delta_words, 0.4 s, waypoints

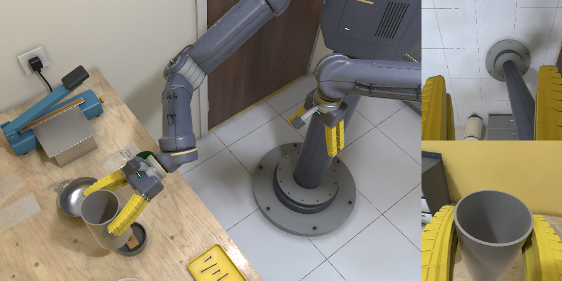R -255 895 399, -76 26 -60, -62 0 78, 85. L 282 926 643, 0 100 0, -67 0 74, 110. Camera 1140, 0 83 56, 100 0 0

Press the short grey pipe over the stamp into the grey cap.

R right 18 down 10 away 18 tipaway 0 close 10 L right 0 open 1
